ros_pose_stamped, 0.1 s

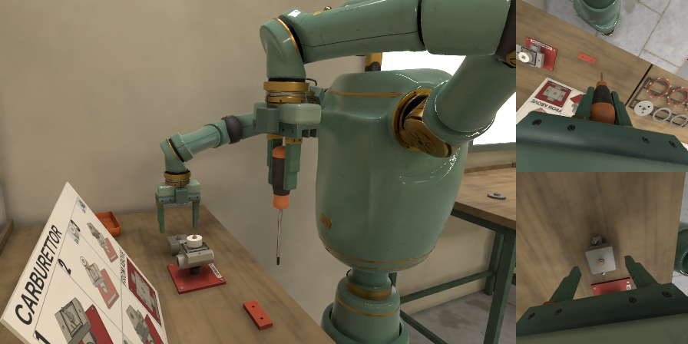R 517 -138 72, 0 1 -100, -98 -18 0, 80. L 369 264 302, 0 0 -100, -34 94 0, 29. Base. Camera 554 780 444, -26 -94 -23, -96 26 3
right_pose: {position: {x: 0.5169, y: -0.1383, z: 0.0724}, orientation: {x: -0.767, y: 0.641, z: 0.001, w: 0.002}}
right_gripper: {position: 0.0796}
left_pose: {position: {x: 0.3690, y: 0.2640, z: 0.3019}, orientation: {x: -0.175, y: 0.985, z: 0.002, w: 0.002}}
left_gripper: {position: 0.0289}
base: {forward: 0.0000, left: 0.0000, turn_left: 0.000}

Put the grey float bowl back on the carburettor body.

right_pose: {position: {x: 0.5176, y: -0.1376, z: 0.0694}, orientation: {x: -0.767, y: 0.642, z: 0.001, w: 0.003}}
left_pose: {position: {x: 0.3690, y: 0.2641, z: 0.3021}, orientation: {x: -0.175, y: 0.985, z: 0.002, w: 0.002}}
left_gripper: {position: 0.0000}
